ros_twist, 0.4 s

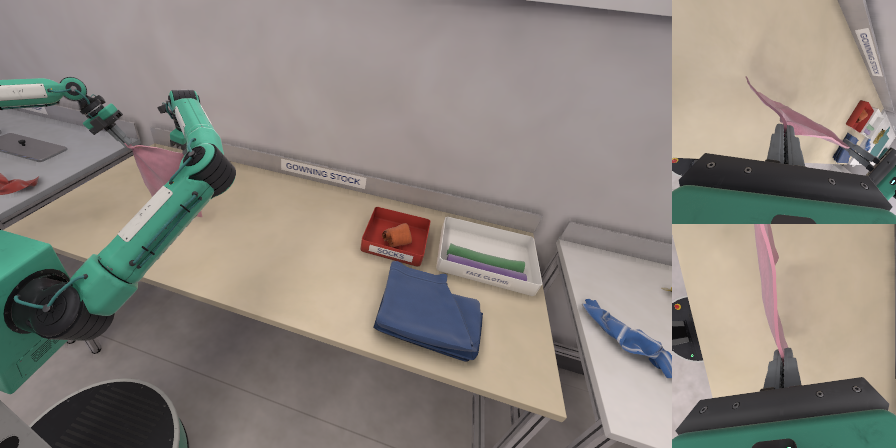R 690 -102 292, 10 21 -97, 100 0 10, 3. L 684 141 302, 18 -50 -85, 29 -80 53, 3. Base. Camera -225 -852 901, 76 18 -62, 28 -96 7

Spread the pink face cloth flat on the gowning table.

right_twist: {linear: {x: 0.001, y: 0.000, z: 0.000}, angular: {x: -0.02, y: -0.01, z: 0.02}}
right_gripper: {position: 0.000}
left_twist: {linear: {x: 0.002, y: -0.002, z: 0.000}, angular: {x: 0.00, y: 0.00, z: 0.00}}
left_gripper: {position: 0.002}
cmd_vel: {linear: {x: 0.000, y: 0.000}, angular: {z: 0.000}}
